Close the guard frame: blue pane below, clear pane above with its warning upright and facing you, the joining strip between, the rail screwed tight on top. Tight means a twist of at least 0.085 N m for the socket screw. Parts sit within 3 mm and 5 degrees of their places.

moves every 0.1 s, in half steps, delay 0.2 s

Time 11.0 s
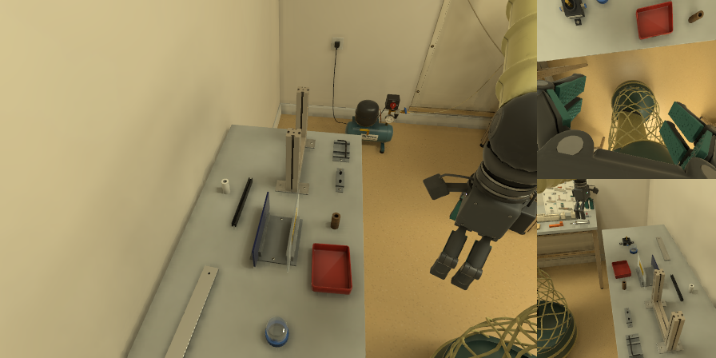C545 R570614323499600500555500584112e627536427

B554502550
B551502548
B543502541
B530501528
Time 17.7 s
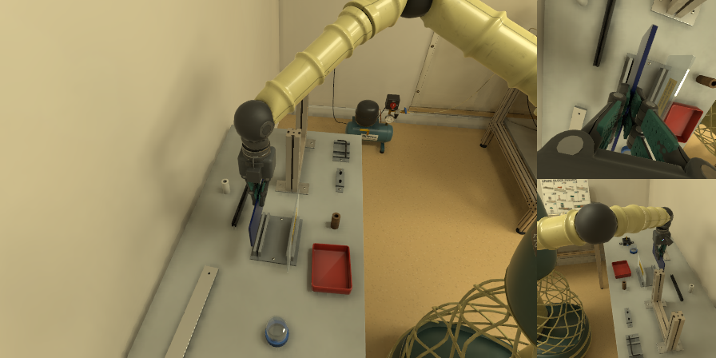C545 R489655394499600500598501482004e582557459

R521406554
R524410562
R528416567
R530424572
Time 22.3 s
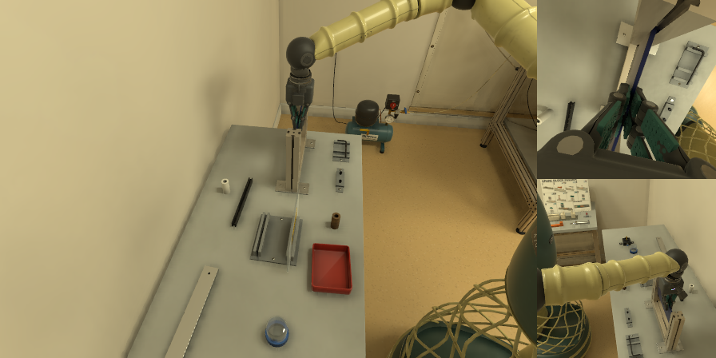C545 R519660472499600500598501482004e632569498

R500532500
R500524500
R498520501
hold
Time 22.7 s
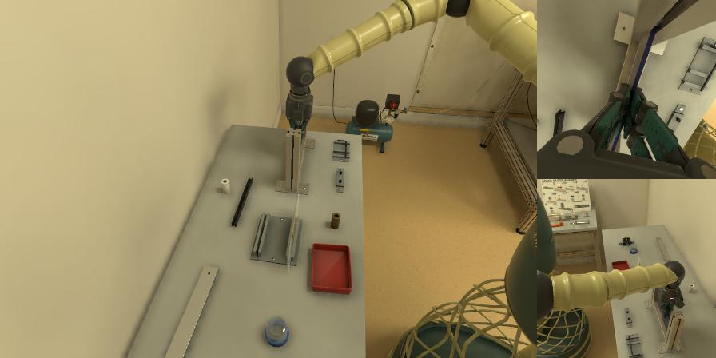C545 R519671472499600500598501482004e630573498

hold
R500504500500500500520
hold
hold
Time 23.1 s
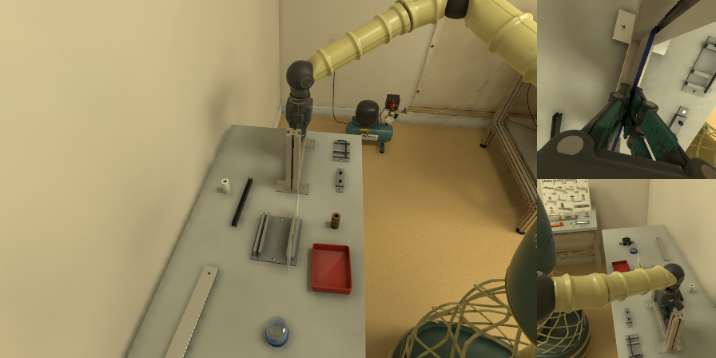C545 R519674472499600500598501482004e629574498

hold
hold
hold
hold
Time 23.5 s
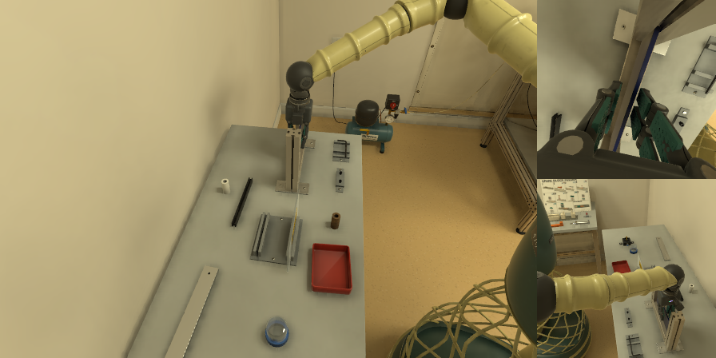C545 R519674472499600500598501482026e629574498

R498468501
R498436501
R499410498
R500400494502502499505
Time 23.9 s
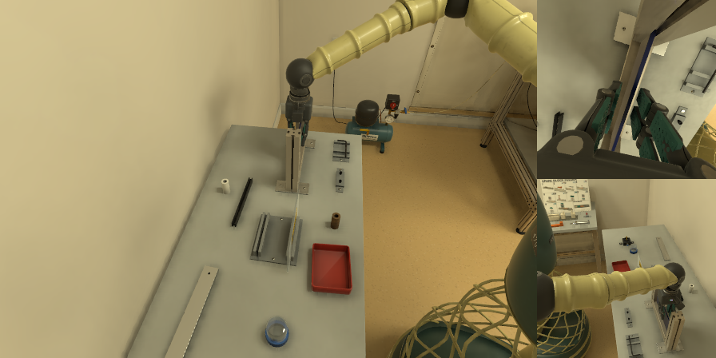C545 R519670473499600500598501482026e629573498

R488392485
R477394470
R459406455499500498497
R441424440
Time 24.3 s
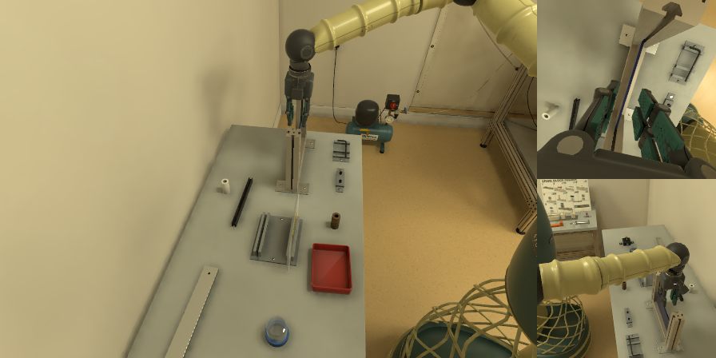C545 R517649471499600501598501481031e633565497

R428454430
R421480422500502500500
R420506418
R423526419
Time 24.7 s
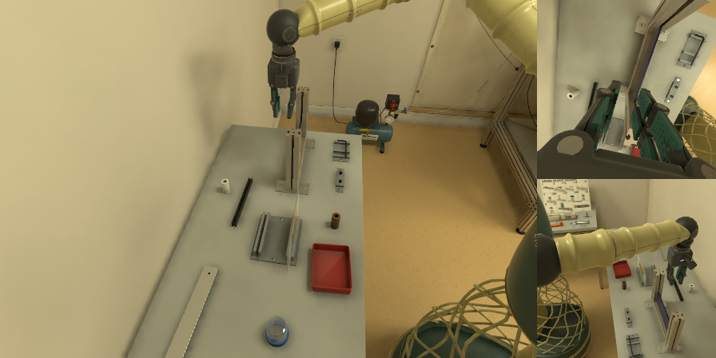C545 R504635458500600500598500481028e621557489

R425544425
R429556432500502500500
R438570439
R445580445
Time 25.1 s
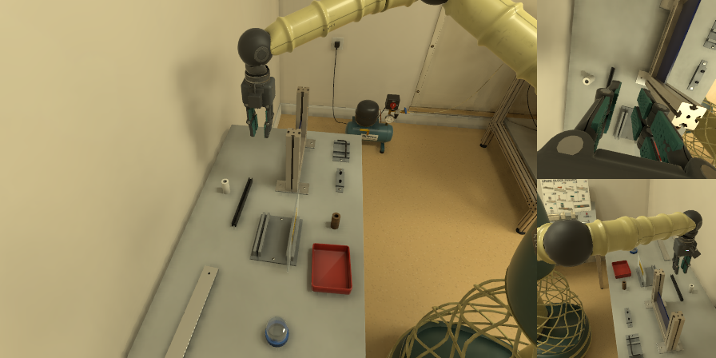C545 R488641441500600500598500480028e602558478

R455590452
R465596461499502503500
R474606475
R481612488
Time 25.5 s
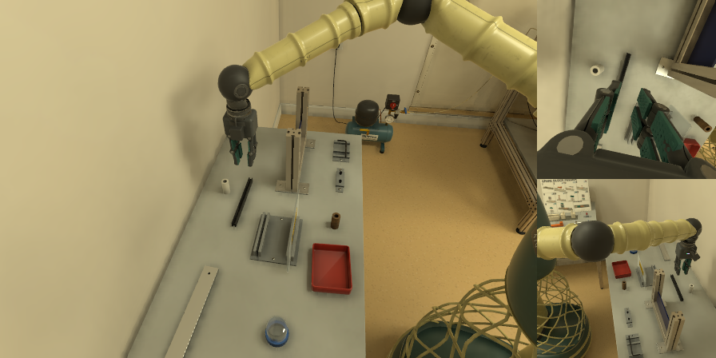C545 R476659430501600500598499479028e587566468

R491600493
R498580494
R503556497
R503538497
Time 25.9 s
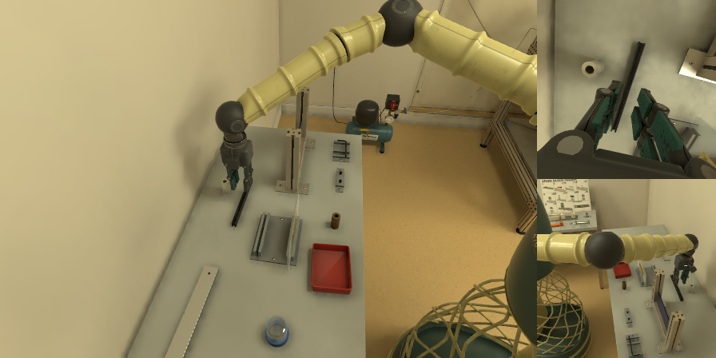C545 R473680427501600500598499478028e579578465

R502520499
hold
hold
hold
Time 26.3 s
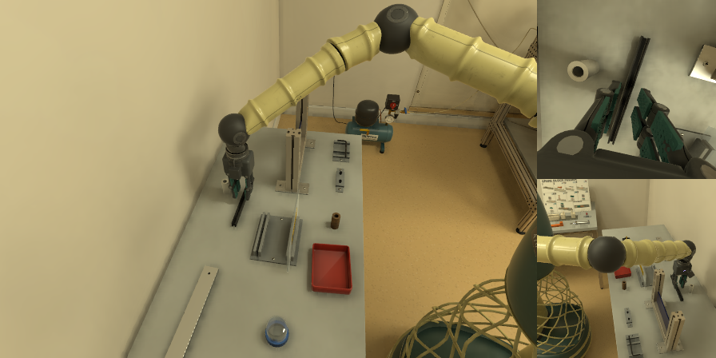C545 R473687426500600500598500478028e577582464

hold
R499514498
R499528498
R499536498
R500530500
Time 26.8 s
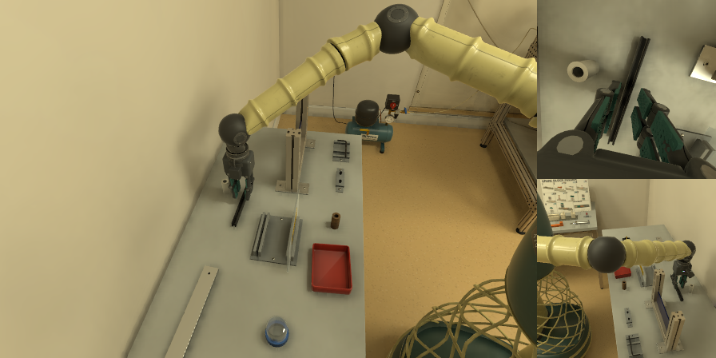C545 R473688426500600500598500478028e577583464

R500516500
hold
hold
R502500499502500499472
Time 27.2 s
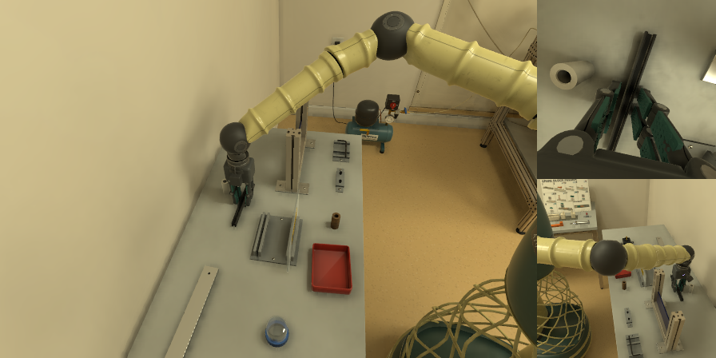C545 R473694427500600500598500478028e576586464

hold
hold
R499498498
hold
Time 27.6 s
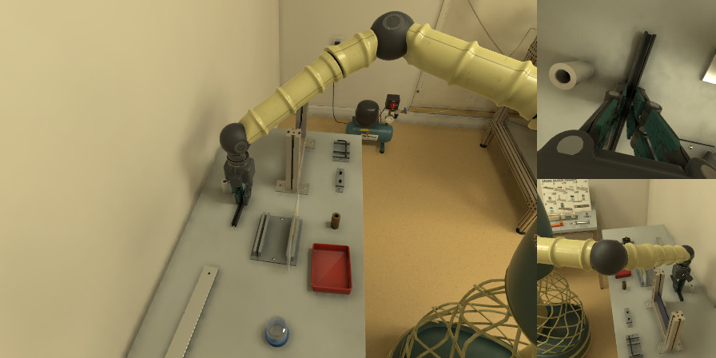C545 R473694426500600500598500478012e576586463

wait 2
R501476497
R501452497
R501430497
R502424499
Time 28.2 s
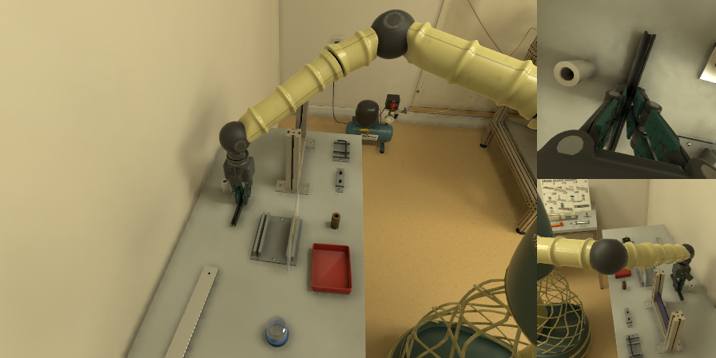C545 R473691426500600500598500478012e576585463

R500430500
R501448502
R500472500
R500490500
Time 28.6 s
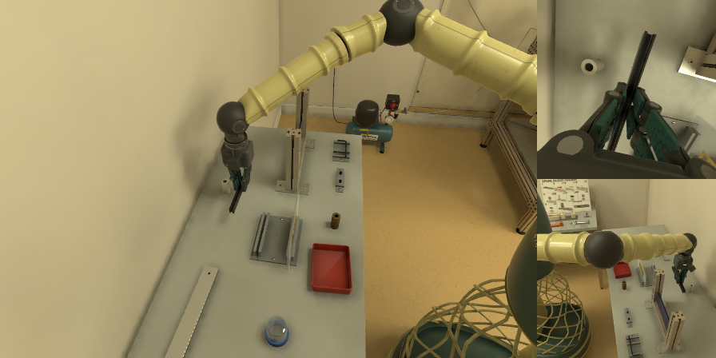C545 R473676426500600500598500478012e579577465

hold
hold
R509472507500504500500
R519442517500508500500
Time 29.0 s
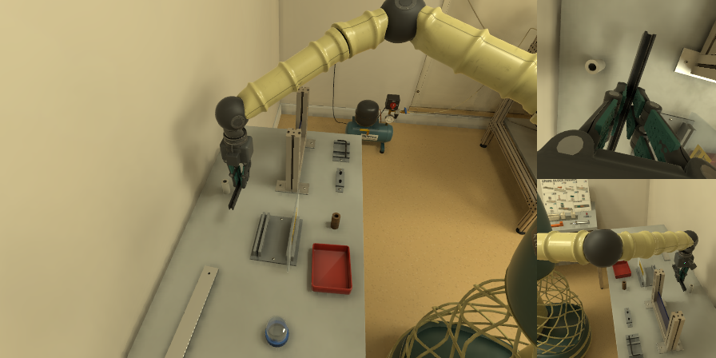C545 R473674426500600500598500478012e580576465

R532420535498510501500
R545418548500510500500
R552420556500512500500
R558424556499512498500
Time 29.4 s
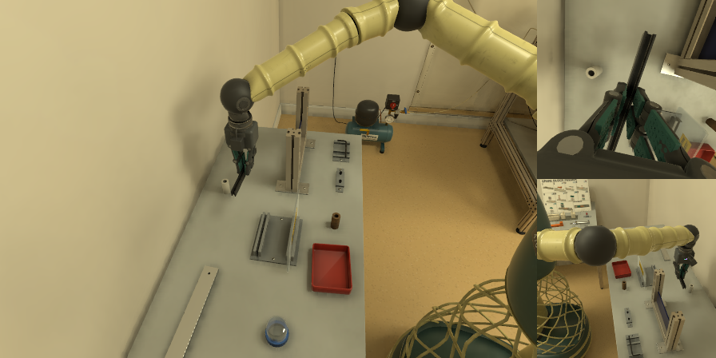C545 R478662432499600500596501473012e585570468

R563426558499512498500
R568428561499510498500
R570432564499510498500
R566438566499512498500
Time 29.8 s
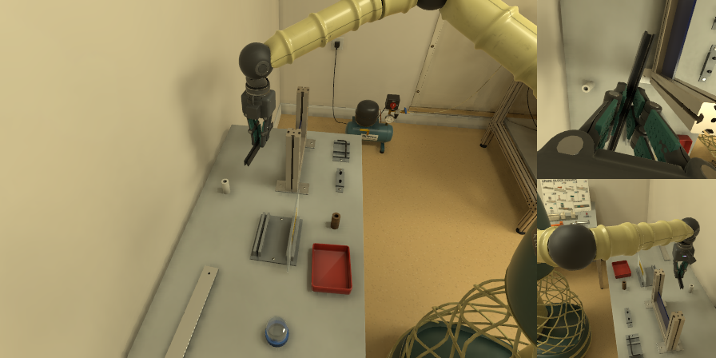C545 R491646444499600500593501464012e601561478

R568446565501512497500
R570456566501512497500
R572466570502512499500
R569480569500510500500
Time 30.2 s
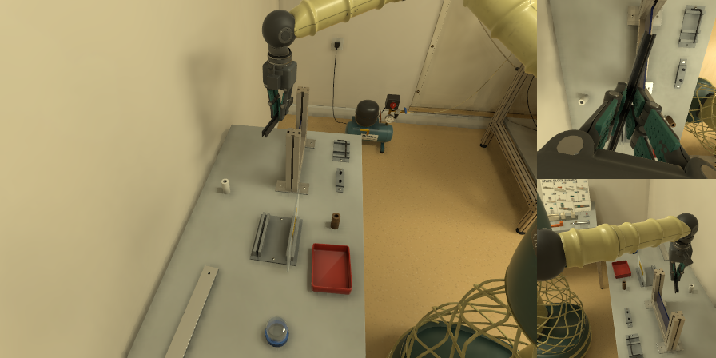C545 R506633458499600500590501457012e618555487

R552514551499508498500
R530548530501506497500
R511582513501504497500
R503600503
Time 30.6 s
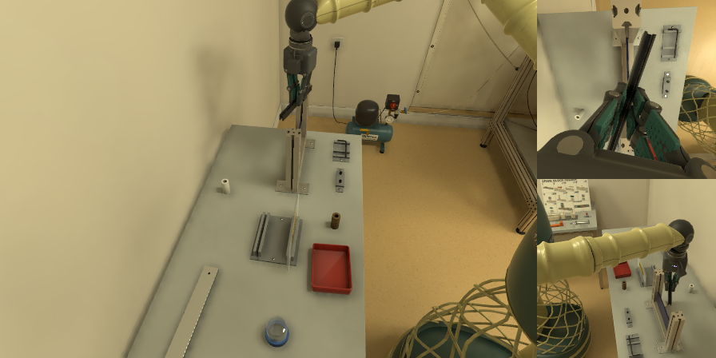C545 R518633470499600500587501451012e635556494

R503604501
R502592499
R501572497
R499546498
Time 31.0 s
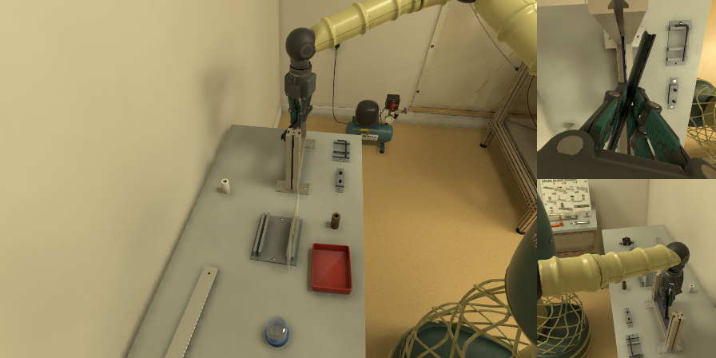C545 R519653471500600500586500450012e633563496

R499520498
hold
hold
hold
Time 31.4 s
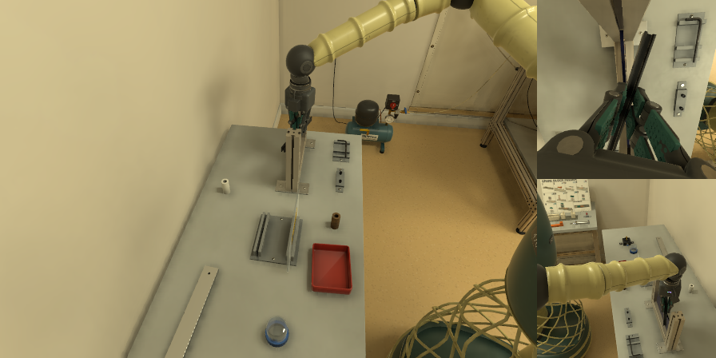C545 R519662471500600500586500450012e631567497

hold
hold
R499498498
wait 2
R499502498500478500500
R497506497501456502500
R497508499501452502500
R500506500500462500500
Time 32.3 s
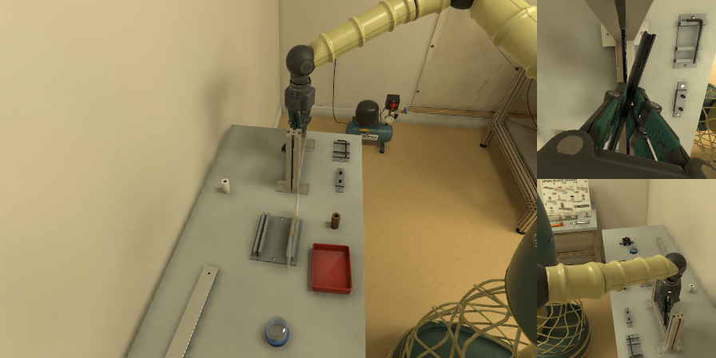C545 R519662471500600500589500455012e631567497

R500502500500478500500
hold
hold
R501500497
